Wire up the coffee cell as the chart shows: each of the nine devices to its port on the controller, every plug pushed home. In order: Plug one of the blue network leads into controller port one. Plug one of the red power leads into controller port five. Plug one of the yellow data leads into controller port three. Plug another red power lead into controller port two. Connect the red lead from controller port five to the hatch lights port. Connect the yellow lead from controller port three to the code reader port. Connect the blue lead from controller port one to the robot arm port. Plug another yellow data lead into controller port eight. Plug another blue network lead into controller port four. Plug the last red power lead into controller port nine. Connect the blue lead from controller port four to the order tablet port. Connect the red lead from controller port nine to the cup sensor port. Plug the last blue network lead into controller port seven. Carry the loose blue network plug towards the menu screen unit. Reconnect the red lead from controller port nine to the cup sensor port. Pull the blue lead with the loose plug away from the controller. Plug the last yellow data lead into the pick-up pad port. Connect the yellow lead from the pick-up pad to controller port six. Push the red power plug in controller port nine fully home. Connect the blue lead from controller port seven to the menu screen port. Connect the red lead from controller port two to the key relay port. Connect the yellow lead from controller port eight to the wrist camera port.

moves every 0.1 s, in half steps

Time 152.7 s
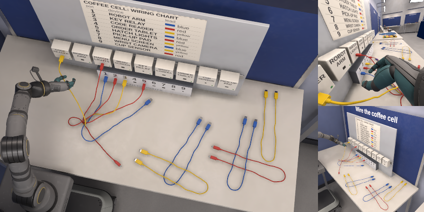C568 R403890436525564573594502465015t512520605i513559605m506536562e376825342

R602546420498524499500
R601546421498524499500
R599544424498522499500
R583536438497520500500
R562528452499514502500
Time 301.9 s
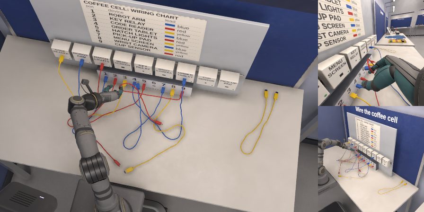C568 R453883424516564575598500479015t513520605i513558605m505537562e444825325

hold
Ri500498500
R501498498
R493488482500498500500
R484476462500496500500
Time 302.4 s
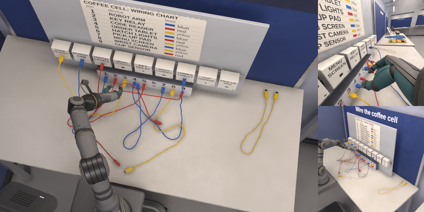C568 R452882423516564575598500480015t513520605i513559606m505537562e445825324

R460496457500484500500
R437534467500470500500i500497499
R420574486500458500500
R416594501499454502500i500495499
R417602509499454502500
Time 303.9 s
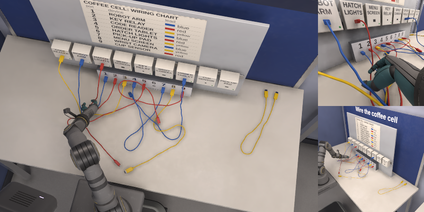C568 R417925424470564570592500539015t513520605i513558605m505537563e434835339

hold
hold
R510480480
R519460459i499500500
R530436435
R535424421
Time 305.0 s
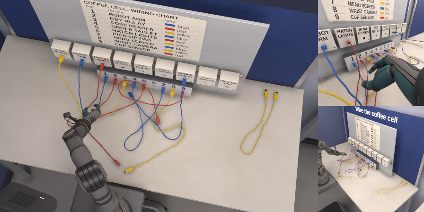C568 R424904411473567569593500536015t513520604i513558605m505537563e443822318

hold
R498498506500502500500
hold
R502500501
hold
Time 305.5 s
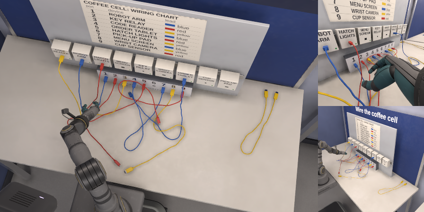C568 R423904413474568569594500535015t513520604i513558605m505537563e442823319

B499498500
B498492500
B496482500
B493472500
B490463500
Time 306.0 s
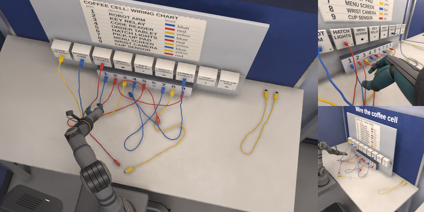C568 R429904410475568569594500535015t513520604i513558605m505537563e449823316

B488455500
B487448500
B485442500
B484438500
B483435500
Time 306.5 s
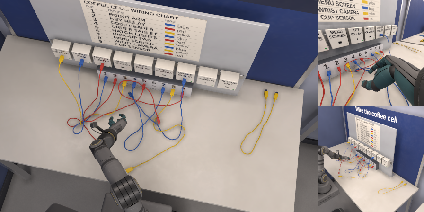C568 R452904398475568569594500535015t513520604i513558605m505537563e475823303

B483433499
B483432499
B483434500
B484437500
B485441500
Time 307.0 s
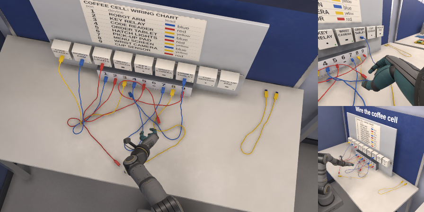C568 R488904380475567569594500535015t513520604i513558605m505537563e507823287

B486446500
B488453500
B490461500
B492469500
B495479500
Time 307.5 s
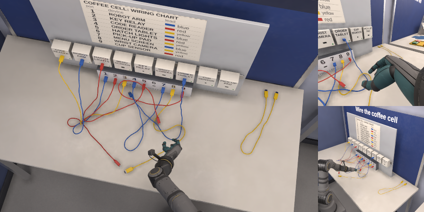C568 R510904369474567569594500535015t513520604i513558605m505537563e529823276

B497489500
hold
hold
hold
hold
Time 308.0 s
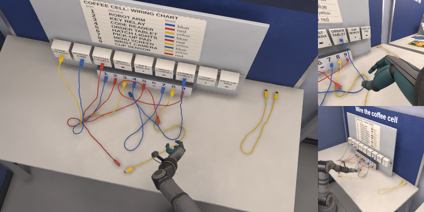C568 R512904368475568569594500535015t513520604i513558605m505537563e532823275

hold
R492510517498502499500
R480522535496504499500
R468540558496506499500
R461550574496506499500
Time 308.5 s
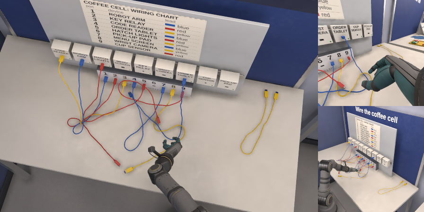C568 R509908375477569568595500532015t513520604i513559605m505537563e529826281

R459560582496504499500
R464564583
R473562575497502500500
R480554563
R487542546
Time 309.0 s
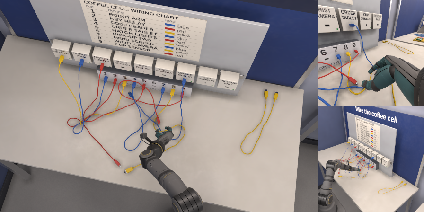C568 R502921390479571567595500530015t513520604i513558605m505537563e522839297

R493528532
R497514518
hold
hold
hold
R498506516
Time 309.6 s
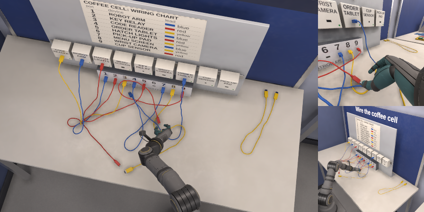C568 R501924393479571567595500530015t513520604i513559605m505537563e520844301

R494514531502498501500
R490524545
R489530547502496501500
R490530543
R492528534
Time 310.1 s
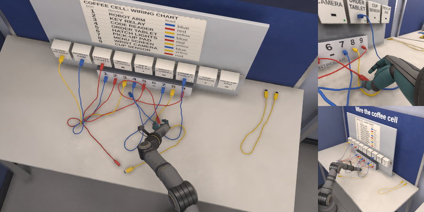C568 R498929401477571567595500532015t513520604i513558605m505537563e519852306

R495522524
R497516513
R500510507
hold
hold
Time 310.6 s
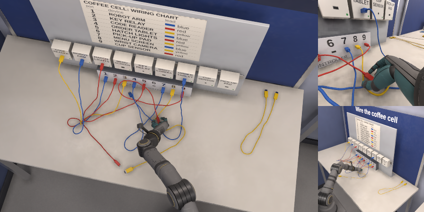C568 R497932405477570567595500532015t513520604i513558605m505537563e518857308

hold
Rt500503500i500498500
Rt500505500i500495500
Rt500505500
Rt500504500i500495500
Rt500504500i501495500
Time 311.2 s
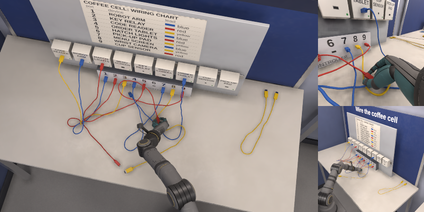C568 R497932405477570567595500532008t513525604i513554605m505537563e518857308

Rt500504500i501495500
Rt500504500i501495500
Rt500501500i500498500
Rt500504498i500495498m500500499
Rt500509497i501491497m500500497
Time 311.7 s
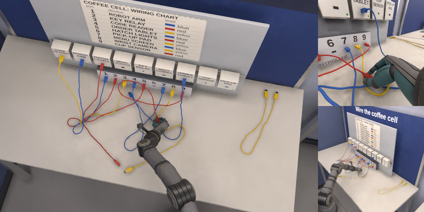C568 R497932405477570567595500532003t513528604i513549605m505537562e518857308

Rt501512496i502489496
Rm500500497
Rm500500497
hold
Rm500500497
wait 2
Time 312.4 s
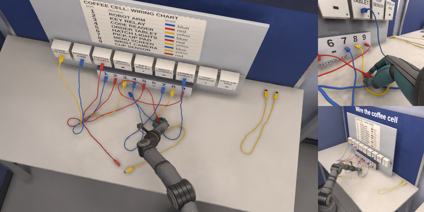C568 R497932405477570567595500532001t513529604i514549605m505537556e518857308

R504478485i501489496m500500498
R508458470498498499500
R512438449
R517434435495494496500m500501498
R520436425492490497500
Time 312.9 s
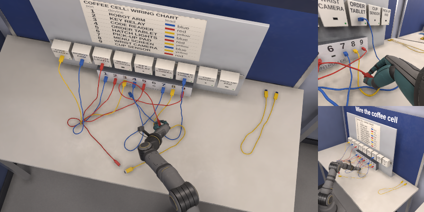C568 R499924398476571566594500534002t513529604i513549605m505537554e520846303

R523444417491486495500
R527456410488484496500
R530466405485480493500
R532472403483478492500
R530476405483478492500
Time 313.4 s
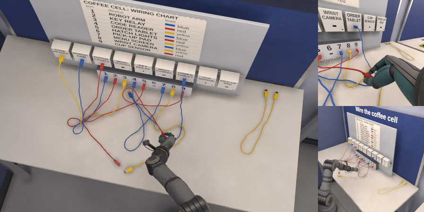C568 R504915379471577557589499546002t513529604i513549605m505538553e528830288

R527482420486480492500
R520486437489486494500
R512492464492490497500
hold
hold
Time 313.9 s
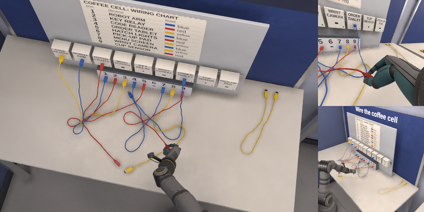C568 R508912366469582548584500555002t513529604i513549605m505538553e532824277

hold
hold
hold
B498507500
B494519500
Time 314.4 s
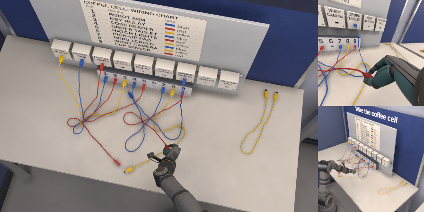C568 R506912366469582548584500555002t513529604i513549605m505538553e531824277

B489533500
R496500499 B485545500
B482553500
B481557500
B482557500
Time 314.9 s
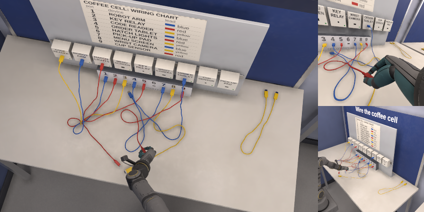C568 R478912363469582548584500555002t513529604i513549605m505538553e506824274

B483553500
B485546500
B488535500
B492523500
hold
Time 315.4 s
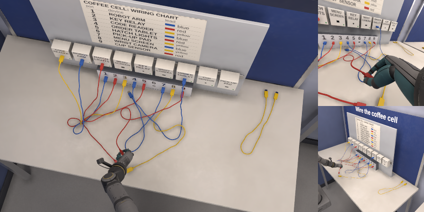C568 R458912361469582548584500555002t513529604i513549605m505538553e484824272

hold
hold
hold
hold
hold
hold
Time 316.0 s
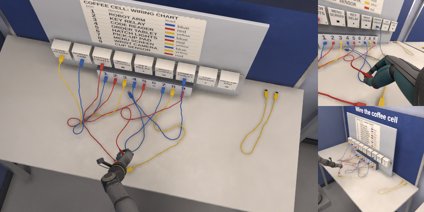C568 R459912361469582548584500555002t513529604i513549605m505538553e483824272

R531502496503492502500
R559504492506486505500
R585504487510478507500
R596506483511476509500
R597508482510474510500
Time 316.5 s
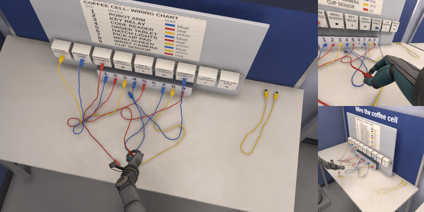C568 R470913360461578549577499563002t513529604i513549605m505538553e488822267

R596510480508476509500
R592510482508476509500
R592510482508476509500
R593510484509474512500
R597510482507472510500
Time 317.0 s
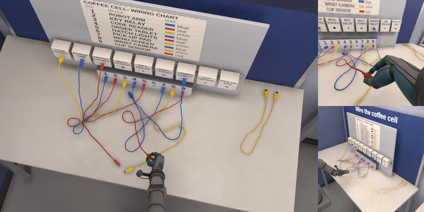C568 R490914356448572546566499576002t513529604i513549605m505538553e495821266

R603512481504470511500
R607512482502470507500
R610512481500468503500
R611512480496468495500
R611514480491468485500
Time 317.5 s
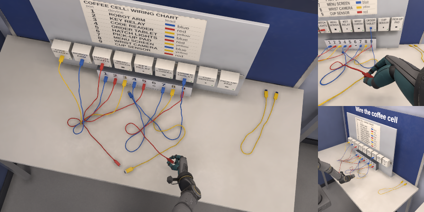C568 R510916353437568537550499587002t513529604i513549605m505538553e508825271

R610514481489470479500
R610514481488470473500
R609514483488470470500
R609514483489470469500
R609514483490470467500
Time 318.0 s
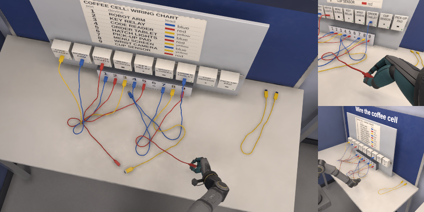C568 R536920348445582515527500596002t513529604i513549605m505538553e517830275

R608516484493470467500
R606522483494472468500e545536517
R602530482496474472500
R591540484497480478500
R574550486499488484500
